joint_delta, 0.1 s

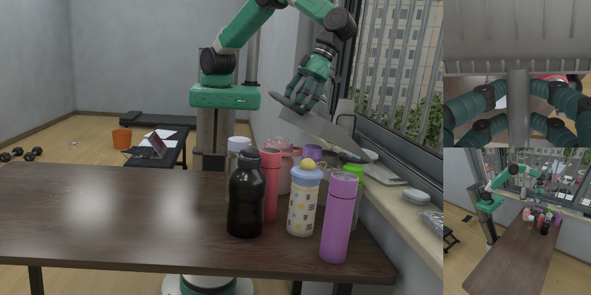R joints -36 46 71 -26 73 28, 577 239 1106, 14 -42 -90, 95 31 1, 15, tips 19 -14 146, 18 17 146, -18 17 146, -18 -14 145. Torso joints 905. Camera 1583 42 1267, -96 -1 -28, -2 100 5

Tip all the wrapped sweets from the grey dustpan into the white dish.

R493505483495521501485t500532480i500456471m500457472r500539476
